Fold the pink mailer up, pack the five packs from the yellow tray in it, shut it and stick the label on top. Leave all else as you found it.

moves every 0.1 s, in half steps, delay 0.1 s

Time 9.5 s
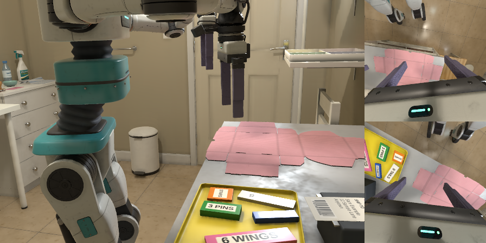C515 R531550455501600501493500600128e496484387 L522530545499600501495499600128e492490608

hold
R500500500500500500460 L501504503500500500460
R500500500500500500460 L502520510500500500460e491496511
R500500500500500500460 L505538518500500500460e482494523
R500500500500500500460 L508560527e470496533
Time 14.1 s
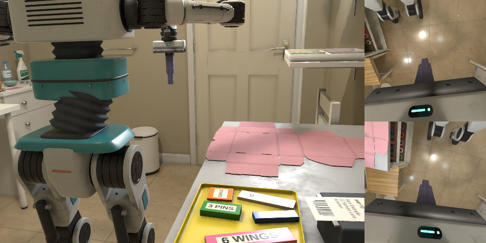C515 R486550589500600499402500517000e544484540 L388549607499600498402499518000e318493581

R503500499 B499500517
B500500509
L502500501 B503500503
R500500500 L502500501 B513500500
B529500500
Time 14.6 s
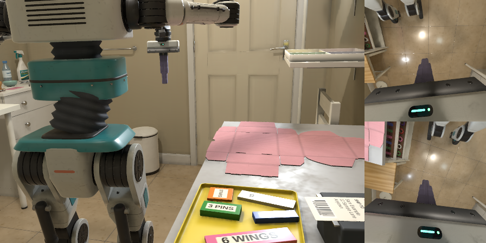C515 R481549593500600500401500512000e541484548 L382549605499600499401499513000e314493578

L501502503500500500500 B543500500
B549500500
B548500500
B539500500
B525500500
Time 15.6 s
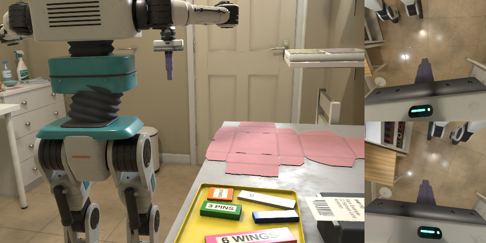C515 R486549619500600500401500513000e545484573 L387549633499600499401499514000e318493605

L502500501 B503500471
R503500499 L502500501 B504500465
B504500459
B504500453
B505500448
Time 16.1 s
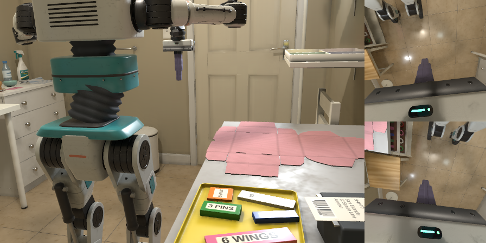C515 R498550612500600500403500525000e551484559 L401549638499600499403499526000e329493618

B505500443
B505500439
R501500498 B506499435
B506499431
R500500500500502500500 L502500501 B506500427
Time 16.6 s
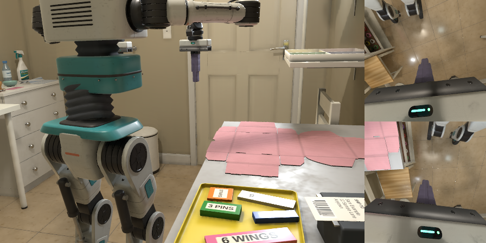C515 R518549593500600500412500548000e557484525 L431549643498600499413499549000e361493644

R500500500 B506500424
B507499422
B507499420
L503500499 B507500418
B507500417
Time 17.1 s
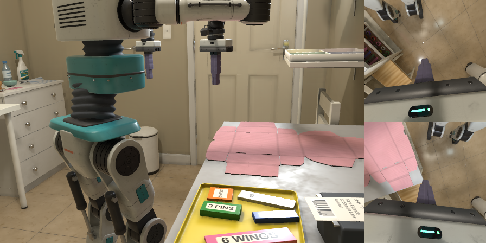C515 R535550568500600500429500570000e555484495 L464549639498600500429499570000e392493657

B507499416
B507499416
R501500498 B507500417
B507500418
B507499419
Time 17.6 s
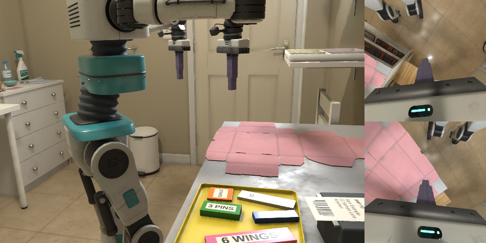C515 R545550534500600500455500589000e540484458 L500549623498600500455499589000e438493664

B507499421
B507500423
B506500426
B506500430
B506500433
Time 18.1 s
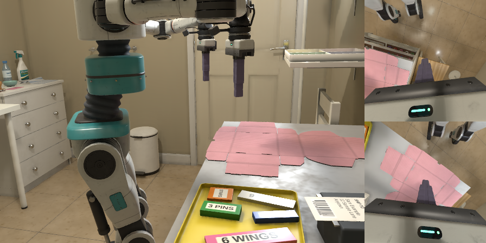C515 R544550500500600500483500599000e517484430 L528549599498600501484499599000e480493656

B506500437
L499500502 B505499442
B504499447
B504500451
B504500456
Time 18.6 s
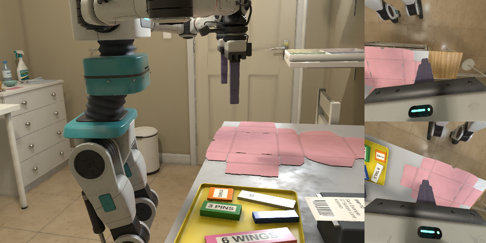C515 R535550473500600500509500600000e489484411 L544549573499600501509499600000e515493639

R501500503 B503500463
B503500469
B502500475
L499500502 B502500481
B501500487
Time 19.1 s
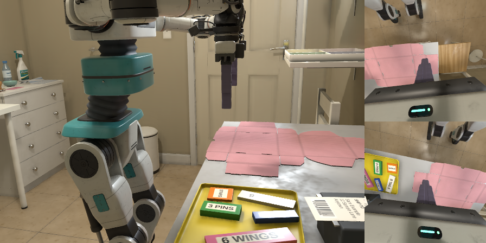C515 R529550462500600500520500598000e478484406 L550549560499600501521499598000e526493630

R501500503 L499500502 B501500493
hold
hold
hold
hold
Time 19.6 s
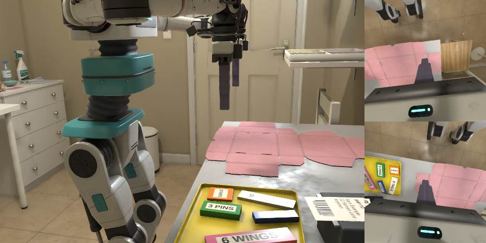C515 R528550460500600500523500597000e476484405 L551549557499600501523499597000e529493628

R523512497 L523512497
R550526495 L549526493
R573540492 L577540488
R591548491500502500500 L595548487500502500500
R602554490 L605554484
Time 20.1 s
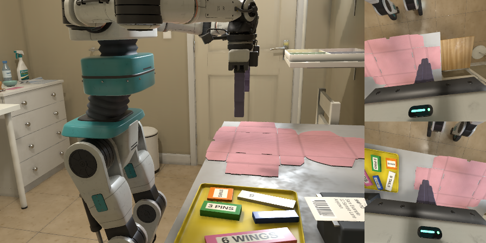C515 R540556459499600500523500597000e481486409 L563556555498600501523499597000e531495624

R605558489 L608556482499502497500
R603564488e557522564 L606562483
R595570487 L600568487
R571572487497502497500 L576570490
R544570489 L551566494
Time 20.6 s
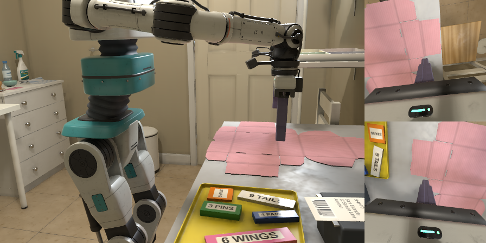C515 R566573455498600500524500597000e497494426 L591573551497600501525500597000e537500605

R526548491 L529548498
R513526495 L516528498
R506514496 L509514500
R504508500 L505508498501502498500
R502504501
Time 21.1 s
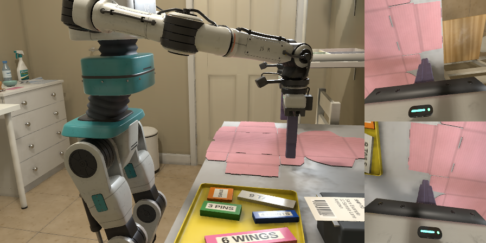C515 R571583454499600499525501597000e501500434 L597583550499600501525499597000e537504595

hold
hold
hold
R499510487 L502520501
R499520478 L503540499
R499524482 L501540498
